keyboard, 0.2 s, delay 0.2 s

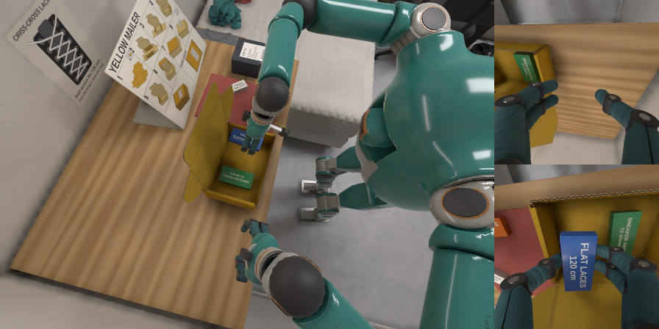R 42 622 312, -12 99 5, -30 1 -96, 39, tips 0 -26 145, 12 31 146, -12 29 147. L 21 550 3, -26 94 22, -31 13 -94, 50, tips 0 34 145, 12 -33 147, -12 -33 147. Base. Camera 741, 5 94 34, 100 -5 0

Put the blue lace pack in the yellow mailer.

R> a1 f37 s3 x15
